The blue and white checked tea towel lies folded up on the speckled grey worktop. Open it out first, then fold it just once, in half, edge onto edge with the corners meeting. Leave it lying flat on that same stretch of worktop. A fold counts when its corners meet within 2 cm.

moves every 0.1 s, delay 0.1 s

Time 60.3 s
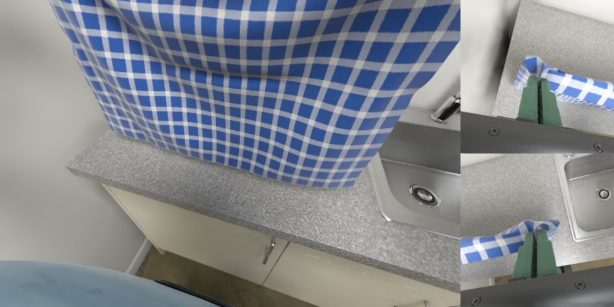C546 R558492309516583553596500471003e604471237 L425491349519579559595500470002e382512293

R504505510497500501500 L503505511
R505508514497500501500 L504507514500499500500
R506510517497500501500 L505510517
R507514520497500500500 L506513521
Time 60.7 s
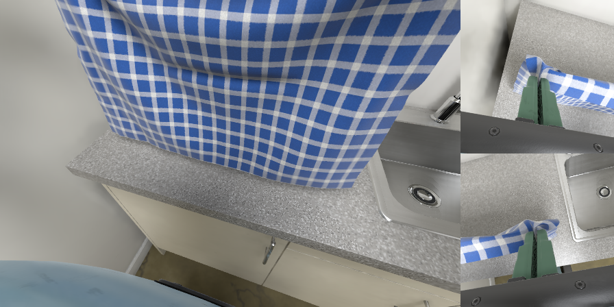C546 R559494313515586549596500471003e604473240 L426494354518579559596500470002e383512294

R508516523498500500500 L506516524
R509519526498500501500e499507514 L507520526e502504504
R509522527 L508522528e502504504
R509524528 L508523528
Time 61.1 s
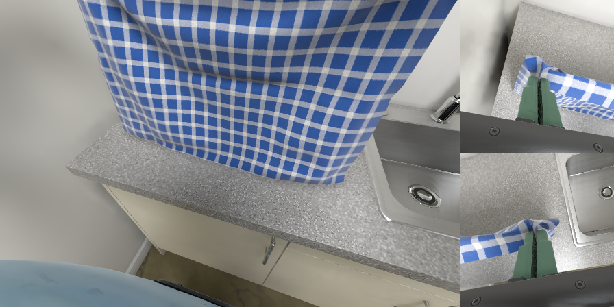C546 R563501323514588546596500471003e604476247 L429501364518579558596500471002e384514296

R509526528 L508525528
R509527527 L508527527
R508527525500500500500 L508527526
R507527525 L508527525501499500500
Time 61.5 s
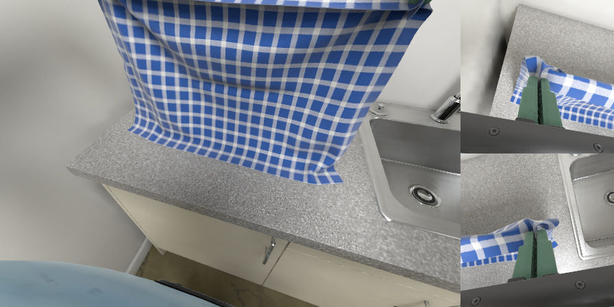C546 R566512335514588545596500471003e604481254 L432512376518579558595500470002e385517299

R508529525 L508528525
R508529525 L507528526
R508528525 L507528525
R508528524e496512515 L508528524
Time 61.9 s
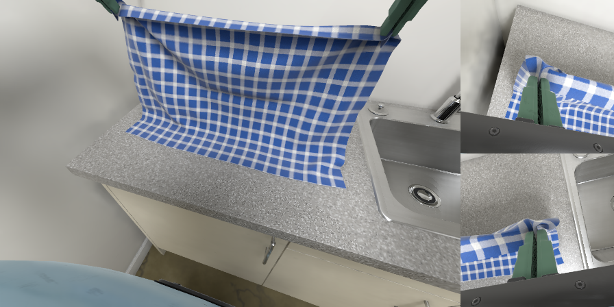C546 R570524346514588545596500471003e604487261 L436524387518579559596500471002e388520303

R508529524 L507528525
R507528524 L507528525
R508529524 L507528524
R507527522 L507527522e510504509
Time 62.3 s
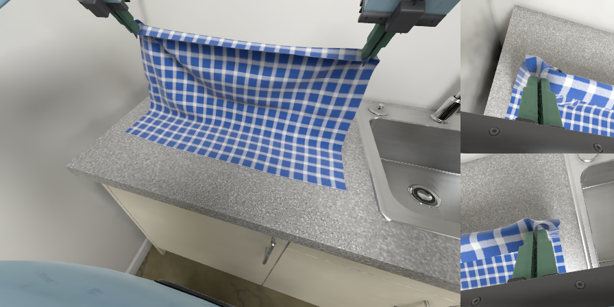C546 R573537357514588545596500471003e602494268 L439537398518579559596500471002e392524308

R507526521 L506525521
R506522518 L506521518
R505518515 L505519516
R504514512 L503515513
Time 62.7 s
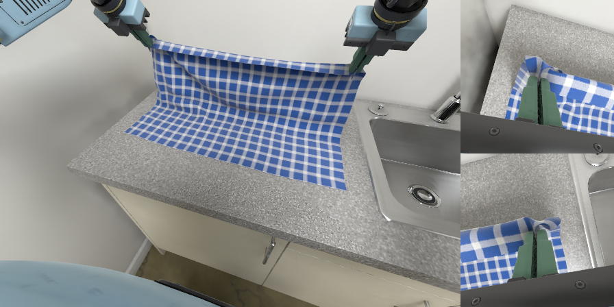C546 R576548366514588545596500471003e600501274 L442548407518579559596500470002e397526312

R503511510 L503511510
R502508507 L502508506
R501505504 L501505504
hold
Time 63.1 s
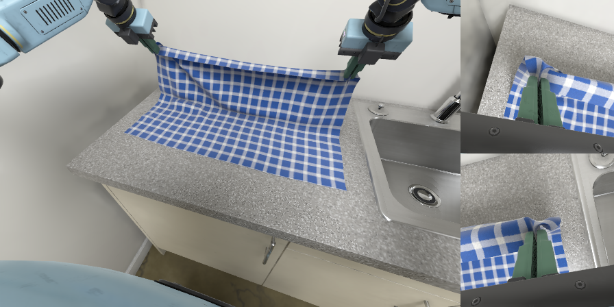C546 R577553371514588545596500471003e598505277 L444554412518579559596500470002e400528314

hold
R500500500
hold
hold
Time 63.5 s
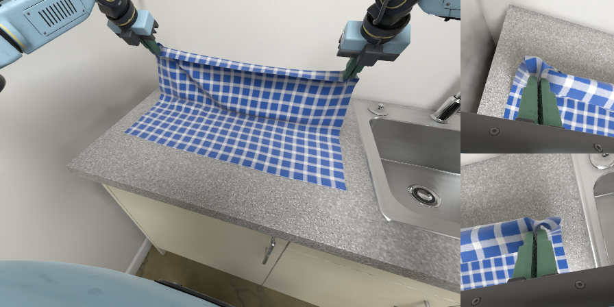C546 R577554371514588545596500471003e598505278 L444554412518579559596500470002e400528315

hold
hold
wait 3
R500502497498500500500 L500502499498500501500
R499504494497500500500 L500505498496500502500
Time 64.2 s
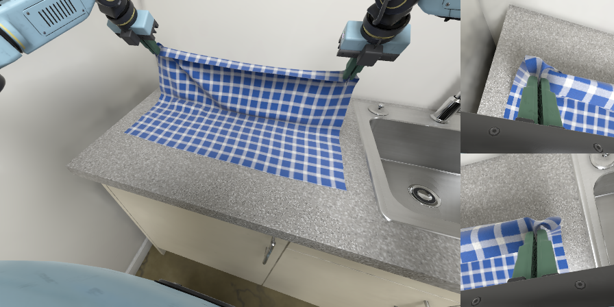C546 R577554372514588545596500471003e598505278 L444554412518579559596500470002e400528315

R498508490496501501500 L499508494494500502500
R497512484494501502500 L498511489492501503500
R494515476491501503500 L496514482489501504500
R491516471490501503500 L494517476487501504500
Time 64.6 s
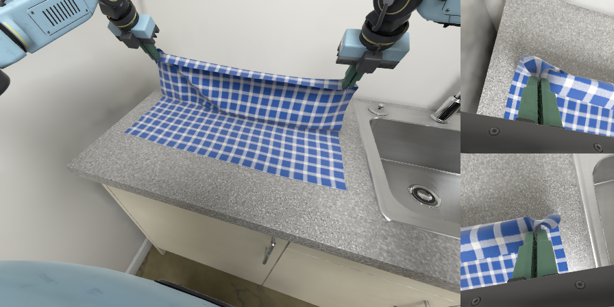C546 R576558366512592538595500470003e599506277 L443558409515585550595501470002e402528316

R490518468489501502500 L491518471486501505500
R489519466489501502500e505498496 L489519468486500507500
R489520466489501500500 L489521467488499508500
R490521468489501497500 L490523468489499509500e491501494
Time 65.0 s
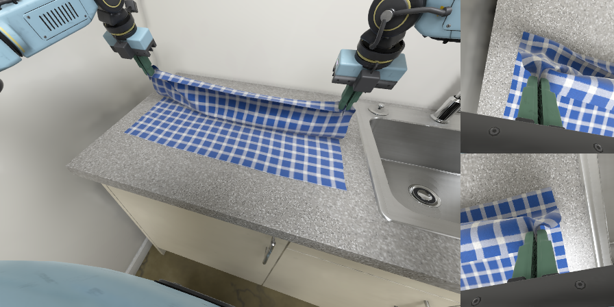C546 R572566352510597523595498469003e602506275 L439566396507594532595503469002e399529314

R489524470489501495500 L489525469491499511500
R490525471489501493500 L490527471492499513500
R491526471489501492500 L490528471494499515500
R491526472489501491500 L490526472495498515500
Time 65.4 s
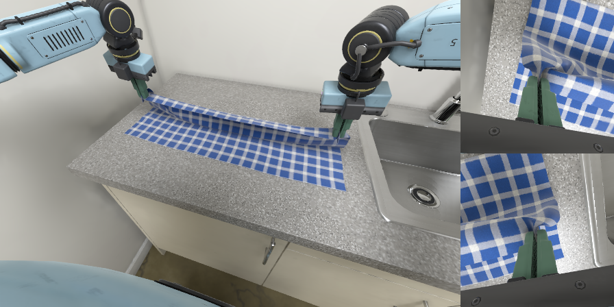C546 R567577338519598507594484468003e601507276 L435578382490598520594516470002e396531311

R491525473490501491500 L490526473496498514500
R491524474491501490500 L491525475496498514500
R492521478492501491500 L493521479497498513500
R494516483494501493500 L494516484499499510500
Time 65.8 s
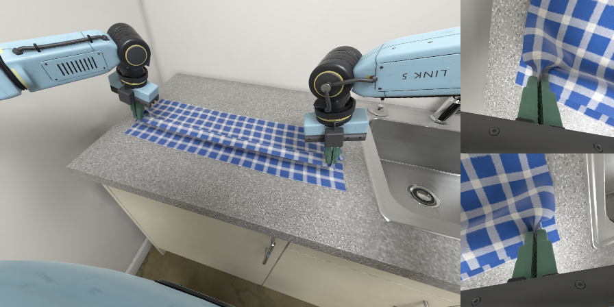C546 R564587328531595494590469470003e595509281 L431588372472595514590531471002e394534310

R497511488496501495500 L496511488499499507500
R498507493498501497500 L497507492499499504500
R499504496499500498500 L499503497500500502500
hold
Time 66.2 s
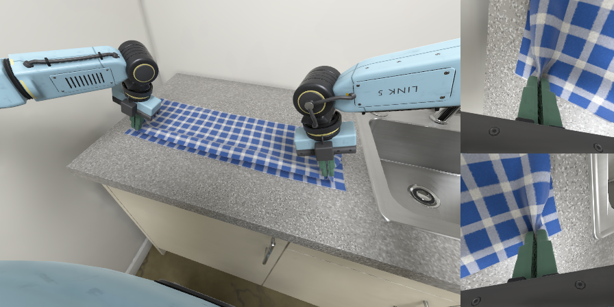C546 R562593322538592488587460471003e591512284 L429593366461591512587541472002e394536310

L500500500
hold
L500501500
R500502500500500501500 L500503500500500499500
R499505499500500503500 L500506499499500497500
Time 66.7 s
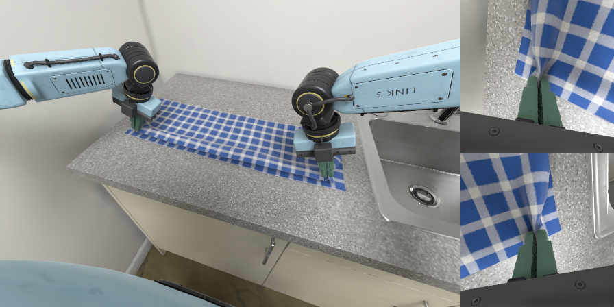C546 R562593322539591487587459471003e590512284 L429594366461591513587541471002e394536310

R499507498501500506500 L501508499498500494500
R499508498503501509500 L501508499497500491500
R499506499504501513500 L501506499496500487500e490497492
R498504499505500515500e526503485 L501504499495500485500
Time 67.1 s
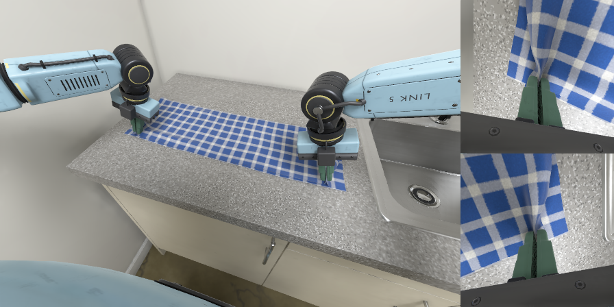C546 R561596321531595489590467470003e595513282 L430597366469594510590533470002e392537309

R499503499506500516500e527502483 L501503499495500484500
R499502499506500515500 L500503499495500484500
R499502499504500513500 L500502500496500487500
R500502500503500509500 L501502500497500491500
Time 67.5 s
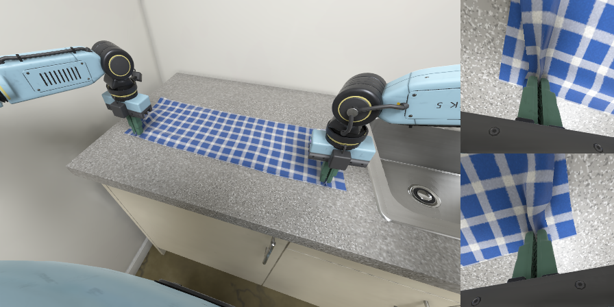C546 R561597321506600498595493468003e606515275 L430598365494600502595507469002e388536305

R500501500501500505500 L501501500499500495500
hold
L499500500
R500500500500500500500
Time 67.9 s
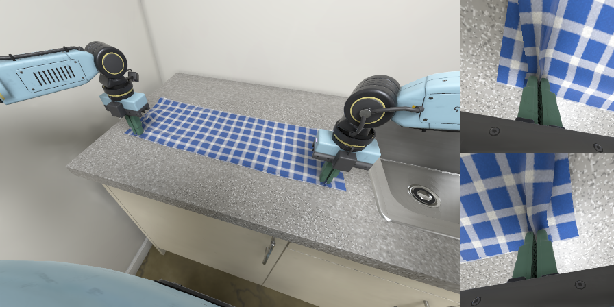C546 R561597321500600499595500468003e611516272 L430598365500600500595500469002e387537304

hold
L500501500
L500502500
L501502500
L501502500
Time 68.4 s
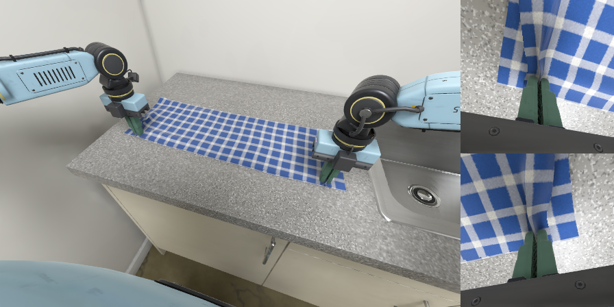C546 R561597321500600499595500468003e611516272 L430599365500600500595500469002e387537304

L500503500
L500500500
hold
hold
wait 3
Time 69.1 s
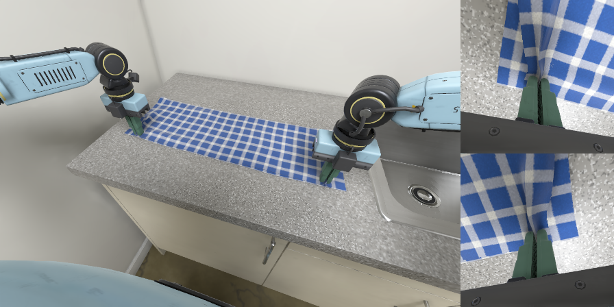C546 R561597321500600499595500468003e611516272 L430599365500600500595500469002e387537304

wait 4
R500501500
R500502500
R500503500
R500503500
R500503500
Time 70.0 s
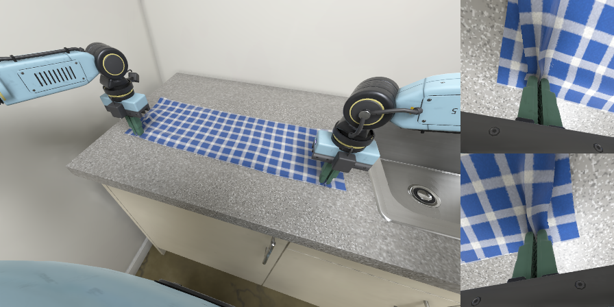C546 R561598321500600499595500468003e611517272 L430599365500600500595500469002e387537304

R500500500
hold
hold
L500500500
hold
hold
hold
R500501500
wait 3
R503501499500500500508 L498500501500500500510
R505501498500500500519 L495500502500500500520
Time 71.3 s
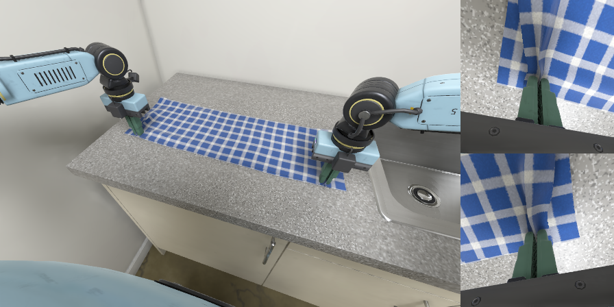C546 R561598321500600500595500468003e611517273 L430599365500600500595500469002e387537304

R506501498 L494500502
R506501498500500500515 L494500502500500500510
R506501498 L494501502
R506501498500500500511 L494501502500500500511
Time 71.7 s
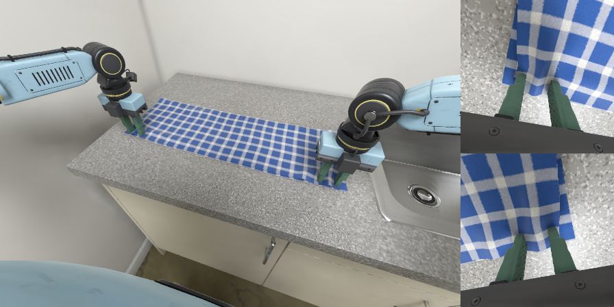C546 R563598320499600500595500468033e612517271 L427599366500600500595500469032e387537303

R507501498 L494500502
R506501498 L494500502
R504501499
hold
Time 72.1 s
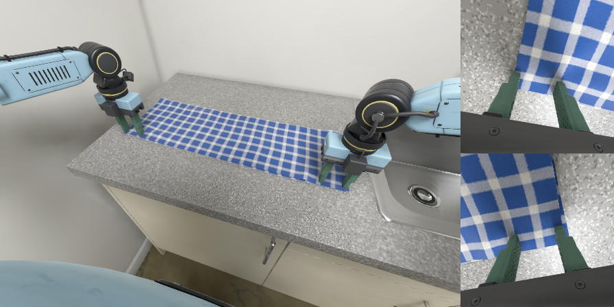C546 R565598319499600500595501468044e614517269 L425599367500600500595500468043e386537303

hold
hold
R501497500 L500497500
R501493500 L500493500
R499488499 L500488498
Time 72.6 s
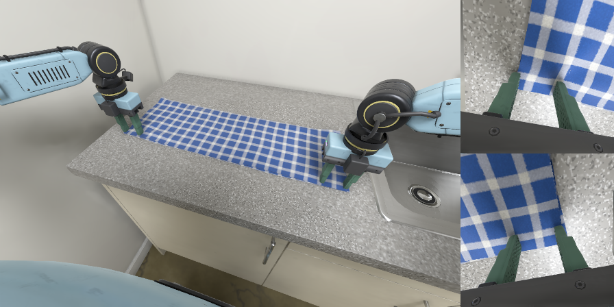C546 R566598319499600500595500468044e615517269 L425599367500600500595500469043e386537303

R498483496 L499483496
R497478491 L497477492
R496475488 L496474487
R496477488 L496478487
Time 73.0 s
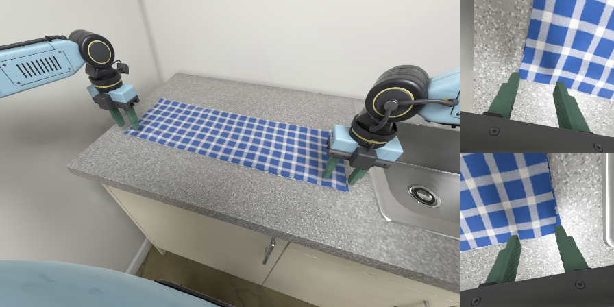C546 R565590317499600500595500468044e615513267 L424591365500600500595500469043e384535301

R497483491 L497484491
R499492496 L499492495
hold
R500500499
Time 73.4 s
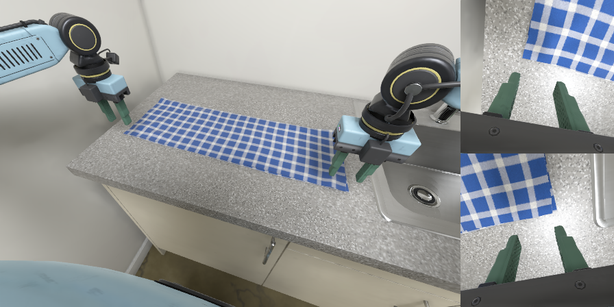C546 R564583313499600500595500468044e617510264 L423584361499600500595501469043e382533298

hold
R500499500 L500499500
R500495499e499494498 L499495498
R501489496 L499489496
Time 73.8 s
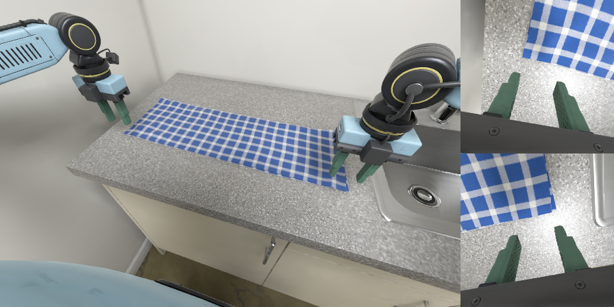C546 R564583313499600500595500468044e617510264 L423584361499600500595501469043e382533298

R502479492 L497479492
R504471489 L497471488
R505467488 L496467486
R504466487 L496466486
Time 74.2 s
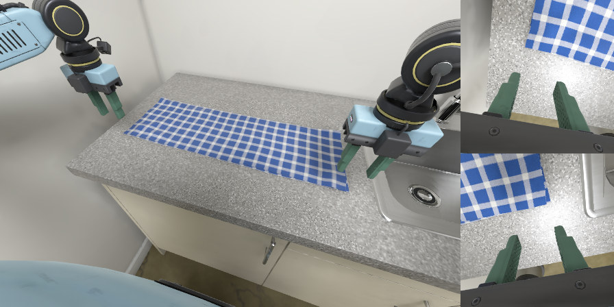C546 R565574310499600500595501468044e618505260 L422575358499600500595501469043e380532296

R504466488e503484484 L496466487
R504468489 L496468487
R503477491 L497477490
R502485494 L498486494
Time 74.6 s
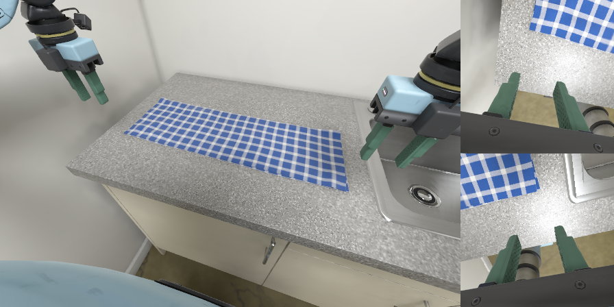C546 R567560305499600500595501468044e620499253 L420561352499600501595501469043e378529293

R501493498 L499493498
hold
R500500500
hold
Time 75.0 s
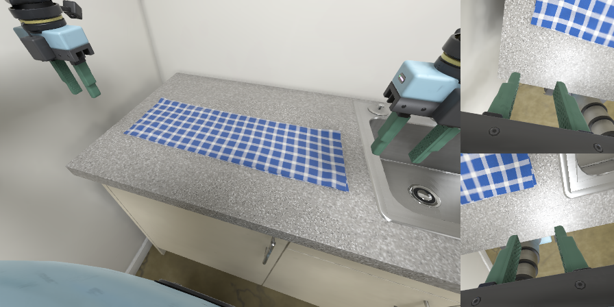C546 R567555303499600500595501468044e621498251 L419556350499600500595501469043e378528293

hold
hold
hold
hold
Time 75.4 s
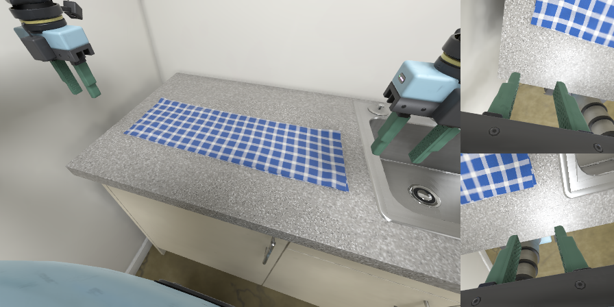C546 R567555303499600500595501468044e621498251 L419557350499600500595501469043e378528293

hold
hold
hold
hold
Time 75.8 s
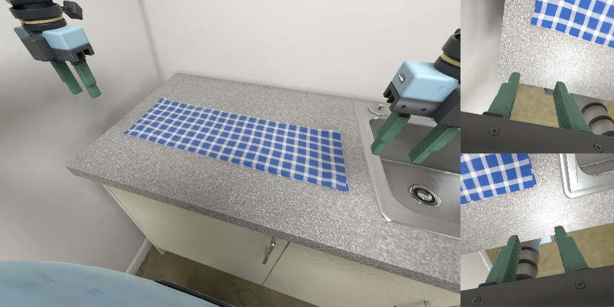C546 R567556303499600500595501468044e621498251 L419557350499600500595501469043e378528293

done
